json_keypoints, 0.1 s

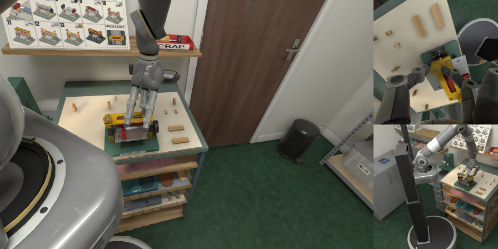R 517 134 955, 0 0 -100, -96 -29 0, 26, tips 0 -26 176, 30 123 158, 0 23 179, -30 125 156. Base. Camera 65 -191 1374, 70 26 -66, 45 -88 13
{"arm": {"points": [517.2, 134.1, 1074.8, 539.5, 141.1, 954.8, 495.1, 127.6, 954.8], "thumb": [0.0, -26.4, 175.9], "index": [30.3, 123.3, 158.3], "middle": [0.0, 23.3, 178.6], "ring": [-30.3, 125.2, 156.3]}, "base": [0.0, 0.0, 0.000]}

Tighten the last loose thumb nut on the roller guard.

{"arm": {"points": [517.3, 133.9, 1074.8, 532.5, 132.9, 954.8, 502.4, 135.4, 954.8], "thumb": [0.0, -19.4, 173.9], "index": [30.3, 121.3, 160.3], "middle": [0.0, 9.3, 173.6], "ring": [-30.3, 118.2, 162.3]}}
